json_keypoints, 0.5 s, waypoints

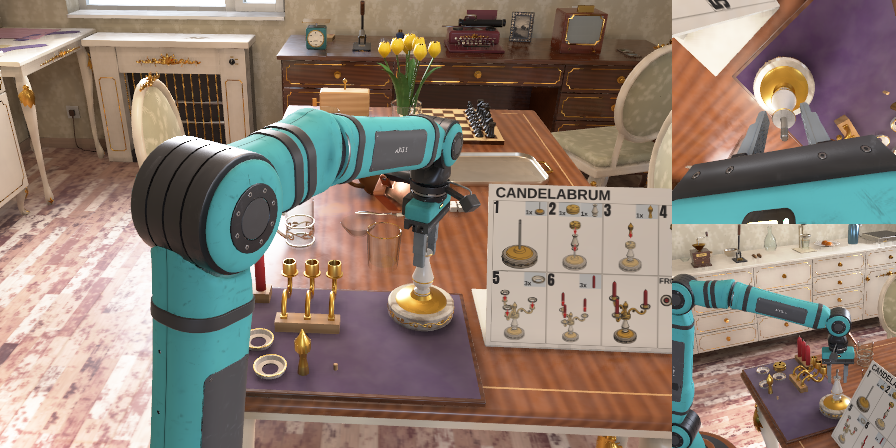R 442 -515 146, 0 0 -100, -65 76 0, 44. Camera -440 -2 730, 83 -31 -46, -35 -94 0
{"arm": {"points": [442.5, -514.7, 266.2, 462.9, -539.2, 146.2, 421.5, -490.2, 146.3]}}

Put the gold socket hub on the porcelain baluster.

{"arm": {"points": [442.3, -514.6, 295.8, 462.6, -539.1, 175.8, 421.2, -490.2, 175.9]}}
